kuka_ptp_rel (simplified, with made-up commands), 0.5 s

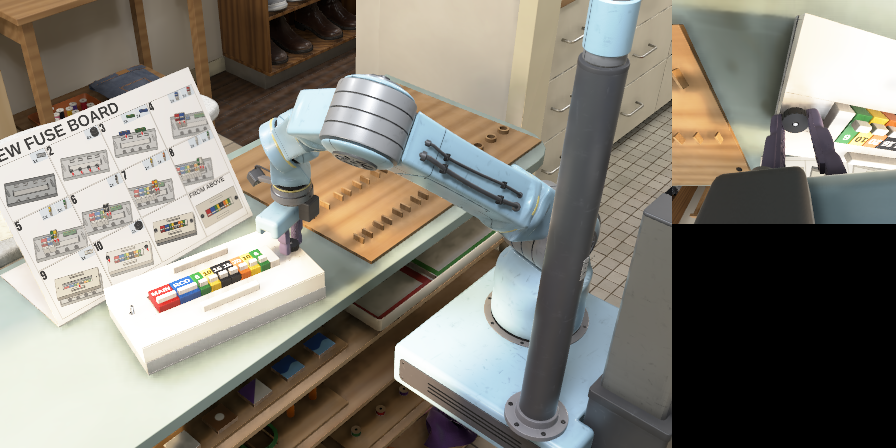R joints -76 48 -69 123 42 63 122, 427 189 77, 0 -1 -100, -20 98 -1, 23. Torso joints 531. Base. Camera -423 960 948, 56 -58 -59, -72 -69 -1

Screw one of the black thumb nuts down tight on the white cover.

PTP_REL {A1 -0.69, A2 1.28, A3 -1.42, A4 -0.03, A5 0.20, A6 1.60, A7 5.00}
GRIP(37.1)
